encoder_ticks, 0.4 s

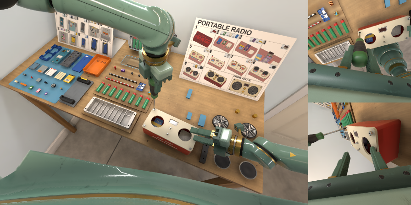R joints 52 60 -105 113 -144 -10 -78, 320 -109 104, 27 87 -42, -13 -40 -91, 49. L joints 107 19 -115 103 121 -81 55, 418 65 238, 0 1 -100, -74 -67 -1, 28. Torso joints 416. Base. Camera 108 12 638, 52 9 -85, 17 -98 0
2635,2731,857,3337,409,1930,1161,49,3262,2269,743,3222,3426,1124,2671,28,416,0,0,2048

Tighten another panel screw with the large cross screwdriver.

2636,2729,854,3333,410,1930,1163,50,3182,2298,836,3220,3394,1036,2147,19,415,0,0,2048
